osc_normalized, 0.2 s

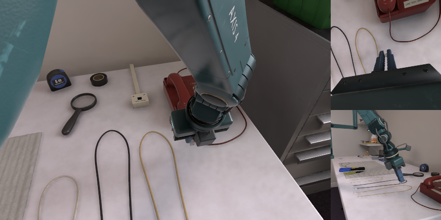R 562 76 84, 28 27 -92, 70 -71 0, 8. Camera 238 -65 489, 62 41 -67, 53 -85 -3

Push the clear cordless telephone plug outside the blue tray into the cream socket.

[0.086, 0.281, 0.037, 0.000, 0.000, 0.000, 1.00]
